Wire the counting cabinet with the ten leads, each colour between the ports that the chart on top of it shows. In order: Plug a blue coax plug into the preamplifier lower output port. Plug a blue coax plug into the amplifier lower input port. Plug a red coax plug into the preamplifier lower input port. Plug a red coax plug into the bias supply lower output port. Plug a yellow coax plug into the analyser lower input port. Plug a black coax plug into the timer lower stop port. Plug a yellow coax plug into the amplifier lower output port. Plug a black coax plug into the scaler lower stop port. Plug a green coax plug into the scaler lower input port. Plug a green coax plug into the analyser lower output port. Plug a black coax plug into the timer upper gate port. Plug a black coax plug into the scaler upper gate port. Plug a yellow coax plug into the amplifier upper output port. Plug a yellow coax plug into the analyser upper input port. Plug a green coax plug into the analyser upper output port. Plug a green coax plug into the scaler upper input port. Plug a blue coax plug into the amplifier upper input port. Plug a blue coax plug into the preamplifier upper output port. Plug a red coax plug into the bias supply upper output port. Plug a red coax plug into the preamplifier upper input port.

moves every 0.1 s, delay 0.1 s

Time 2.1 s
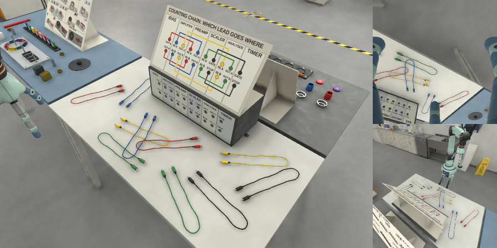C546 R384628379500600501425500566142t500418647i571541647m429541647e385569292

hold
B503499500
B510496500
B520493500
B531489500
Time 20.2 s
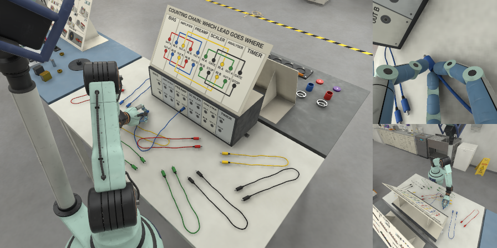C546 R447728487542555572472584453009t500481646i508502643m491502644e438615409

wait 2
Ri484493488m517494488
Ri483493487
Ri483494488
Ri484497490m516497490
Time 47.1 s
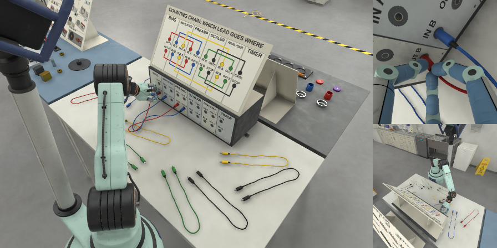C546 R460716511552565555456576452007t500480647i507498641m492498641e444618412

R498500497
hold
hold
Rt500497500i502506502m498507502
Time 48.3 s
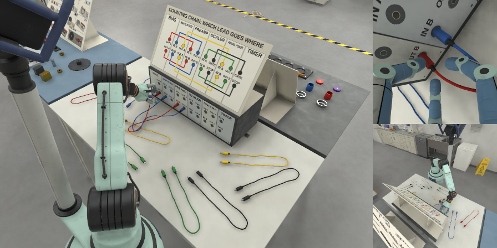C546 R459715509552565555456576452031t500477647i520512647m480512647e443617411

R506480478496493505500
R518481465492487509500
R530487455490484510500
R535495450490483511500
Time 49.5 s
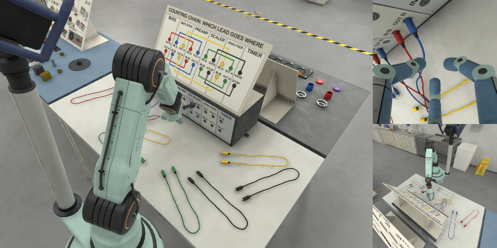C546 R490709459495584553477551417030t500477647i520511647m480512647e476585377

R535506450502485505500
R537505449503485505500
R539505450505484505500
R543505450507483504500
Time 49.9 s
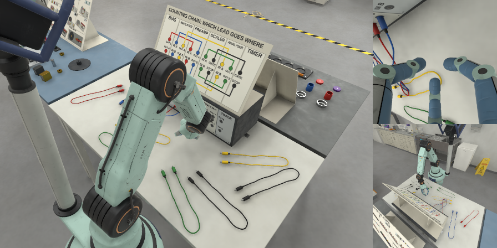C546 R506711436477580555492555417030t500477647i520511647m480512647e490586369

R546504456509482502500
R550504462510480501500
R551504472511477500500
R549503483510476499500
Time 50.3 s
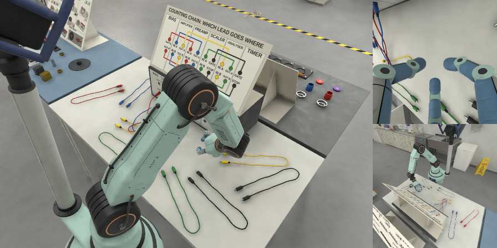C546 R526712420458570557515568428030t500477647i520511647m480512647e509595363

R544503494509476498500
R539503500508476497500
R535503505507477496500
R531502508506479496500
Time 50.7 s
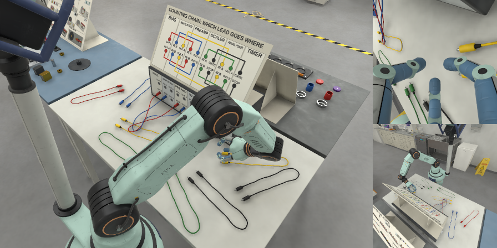C546 R543713418441566547541574447030t500477647i520511647m480512647e522611365

R528502510505479496500
R525503511505480495500
R522504512505481496500
R519506511504482497500
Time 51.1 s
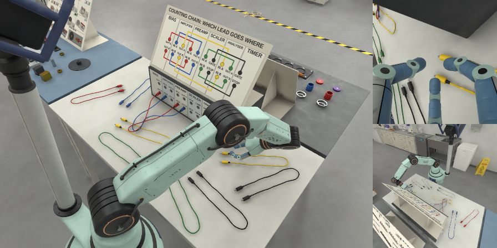C546 R555714422433567532559574469030t500477647i520511647m480512647e529627370

R515508509502486498500
R510509508501490499500
R505508505501494500500
R502506502500497501500
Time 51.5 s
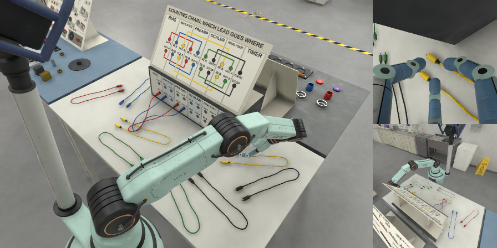C546 R559717425429567522565574481030t500477647i520511647m480512647e532641374

R501503501
hold
hold
hold
R491505499501496504500t500504498i496498498m504497498
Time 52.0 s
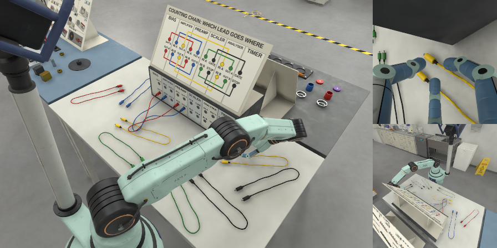C546 R559718425429567521564574481030t500477647i520511647m480512647e533643374

R482511499501492507500t500512495i487492493m514492493
R482514500501492508500t500505498i494497498m506496498
R487514500502492508500t500511495i486492493m514492492
R492514500502494506500t500495503i506504504m495503504
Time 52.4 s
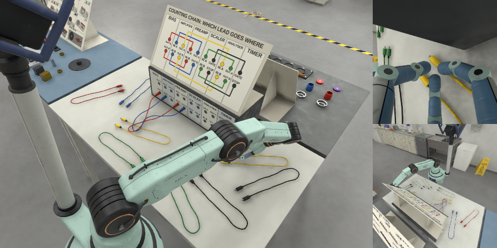C546 R552723425420558514557581490010t500485644i511506643m490506643e533653376

R495513500501495504500t500503500i497498499m504498499
R497510500t500493504i509505505m491506505
R498508500500499501500m494504503
Rm493504503
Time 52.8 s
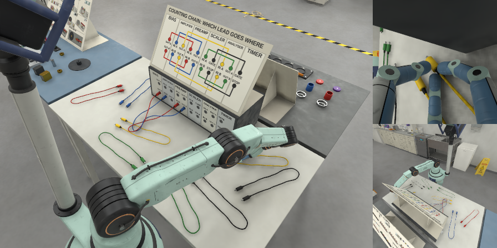C546 R551727424417555510555584494014t500482646i513506644m488506644e533660377

Ri505504503m494504503
Ri505505503m494505503
Ri505506503m494506503
Ri490497499m509497499
Ri481492490m520491488
hold
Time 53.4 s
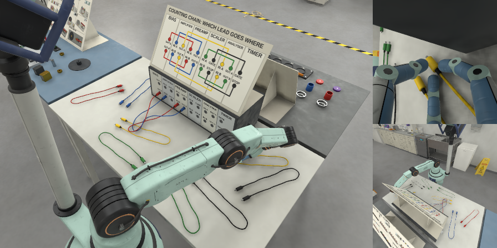C546 R551727424417555510554584494014t500480647i512505645m488505645e533661377

Ri488496492m514495490
Ri488500494m513499492
Rm513500493
hold
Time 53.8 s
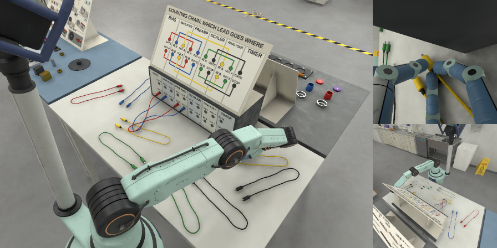C546 R551728424417555510554584494009t500480647i509501643m492500642e533661377

hold
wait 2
Ri483494487m517494487
Ri482494487m518494487
hold
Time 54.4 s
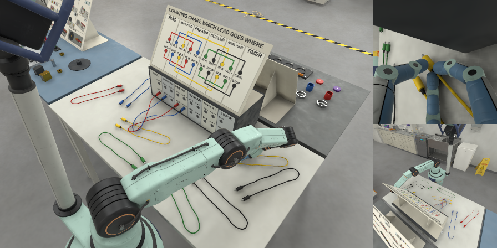C546 R551728424417555510554584493009t500480647i509500642m492499642e533661377

Ri483497489m518497488
Rm518497489
hold
hold
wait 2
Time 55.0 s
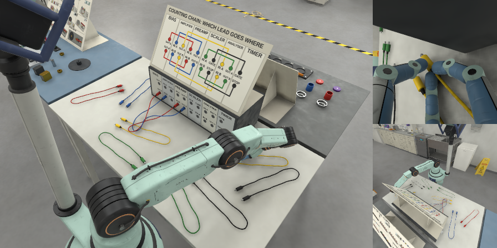C546 R551728424417555510554584493009t500480647i509499642m492499641e533661377

R500494500
R499488499500501499500
R499480499499504496500
R498477499498508494500
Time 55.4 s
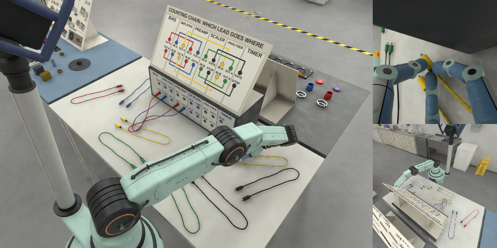C546 R550723424419557512556582492009t500480647i509499642m492499641e533652377

R495480498496513495500
R492488498495517497500
R491492498496521498500
R489493499497523499500
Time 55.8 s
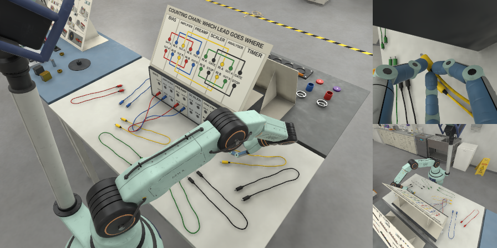C546 R548717424427562528556578472009t500479647i509499642m492498641e529630373

R487494501496526501500
R485495503496527502500
R484496504497528503500
R483496506497530504500
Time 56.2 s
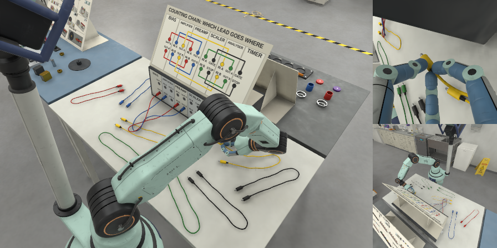C546 R542715426441562552538577449009t500479647i509499642m492498641e523614368

R483496508497530505500
R482496509497530506500
R481497509498529507500
R480498510498529507500
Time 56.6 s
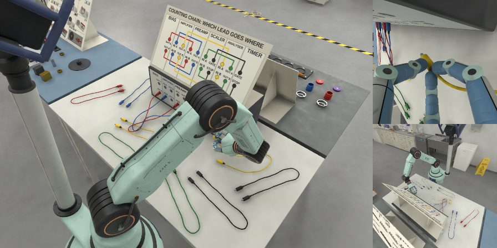C546 R535713431464561571503577436008t500479647i509499642m493498641e514602366

R479498512498528508500
R478498513499527508500
R478499514499526508500
R479499515498524508500
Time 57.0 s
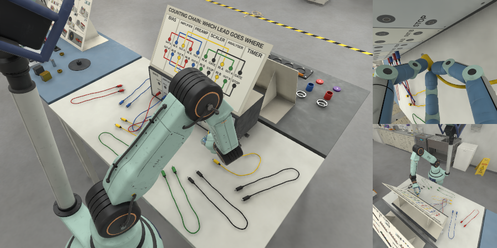C546 R526713436488560579468574440008t500480647i508499641m493498641e505595369

R479499517498523508500
R481499518498522507500
R481500518498522506500
R483501518499520505500
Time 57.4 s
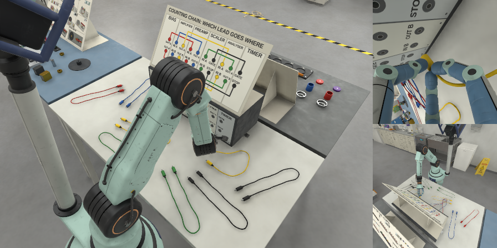C546 R518713444508562578442567453008t500480647i508498641m493498641e494591374

R487503517499518505500
R492505516499514503500
R498506513499509501500
R502505509499505500500
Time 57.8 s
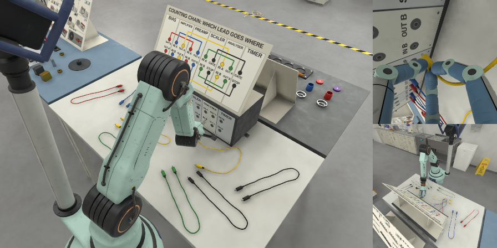C546 R514715451521564574430563465008t500480647i508498641m493498641e488592380

R503503505
hold
hold
hold
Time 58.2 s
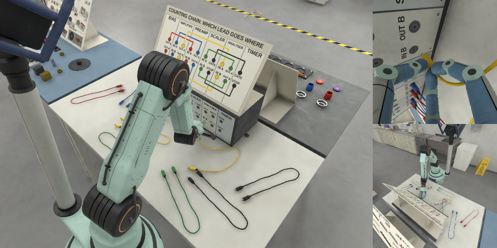C546 R515716452522564573430563466008t500480647i508498641m493498641e488593381

hold
R500499502503503497500
R501499503505505495500
R501500504505506495500
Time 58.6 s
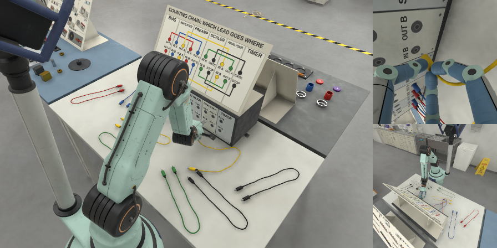C546 R516715453527560575431567471008t500480647i508498641m493498641e487594383

R501500504505505495500
R501500504
R502501504501501499500
R502501503
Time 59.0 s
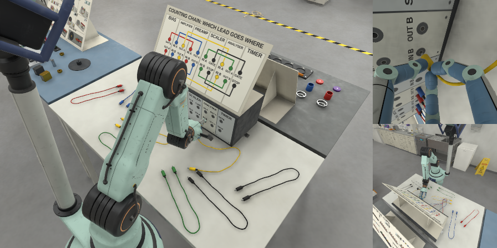C546 R516715454534556576433571478008t500480647i508498641m493498641e487596386

R501501503
R501500503
R502500504
R503500504
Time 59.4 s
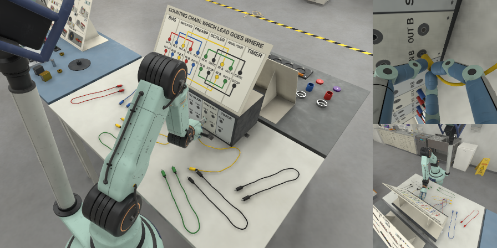C546 R517715456534556576433571478008t500480647i508498641m493498641e487596387

R505499505
R506499506
R507499507
R508499508
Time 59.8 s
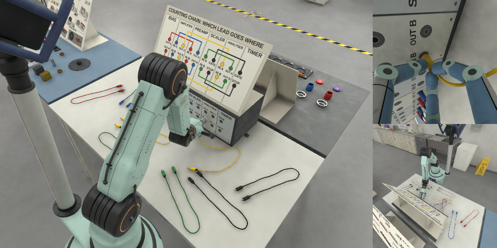C546 R518715457533556576433571477007t500480647i508499641m493499641e487597387

R508499508
R507499507501501499500
R506500506m517495489
R503500503
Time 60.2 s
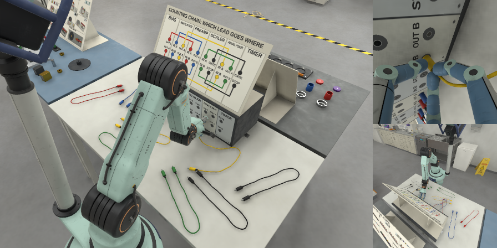C546 R519715457534556576433571478007t500480647i508501641m493501641e487597387

R500501500
R498501499
R497501498
hold
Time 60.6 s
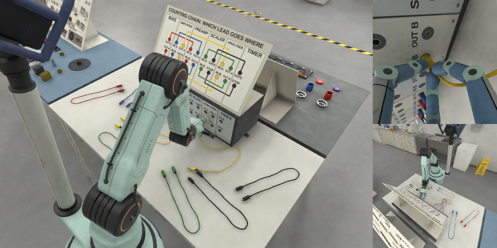C546 R518715457534555576433571478007t500480647i508499641m493499641e487597387

hold
R499500498
hold
Rt500497500i505508503m497507502
Ri517514507m482515507
Ri519516507m479517507
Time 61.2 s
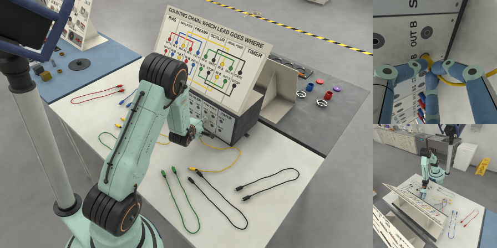C546 R518715457534555576433571478013t500478647i512503643m490503642e487597387

Ri514513505m483515506
R500498499i502504501m497504501
R498491495500499500500i496499499m504499499
R497485489501497500500m505496499
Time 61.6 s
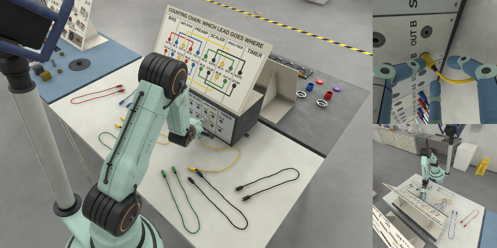C546 R518714456534555576433571478035t500477647i523514647m477514647e486595386

R499483480501491498500
R503486473500485495500
R506493470499482493500
R507499470499480492500m501500500
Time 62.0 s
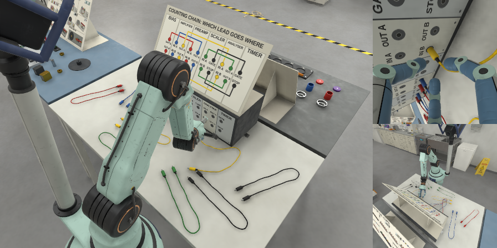C546 R518708445522553582444575466030t500477647i520512647m480511647e490590376

R507502470500478492500
R507504469500478493500
R507505468500478492500
R507505467500477492500
